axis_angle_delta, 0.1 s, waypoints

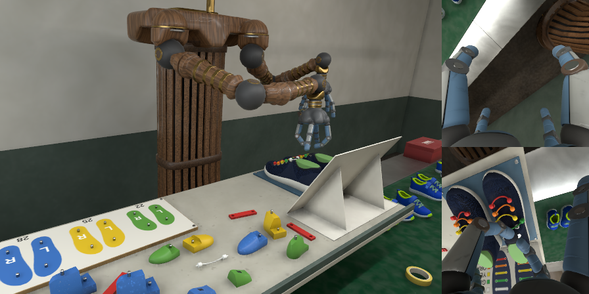R 526 236 134, 14 -8 -99, 88 46 9, 14, tips 0 -17 163, 144 0 159, 0 17 163, -146 0 158. L 267 605 219, 0 0 -100, 0 -100 0, 195, tips 0 110 179, 110 0 179, 0 -110 179, -110 0 179. Base. Camera 1336 -947 557, -74 60 -31, 62 79 4

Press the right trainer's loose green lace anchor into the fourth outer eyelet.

right position: 0.1 1.9 -0.6; rotation: -0.17 0.12 -0.98 29.5; gripper: 1.3; thumb: 0.0 -0.1 0.0; index: 0.2 0.0 -0.2; middle: 0.1 0.0 0.0; ring: 0.1 0.0 0.0
left position: 0.0 -0.1 0.0; rotation: 0.15 -0.98 -0.15 0.1
base: 0.0 0.0 0.0
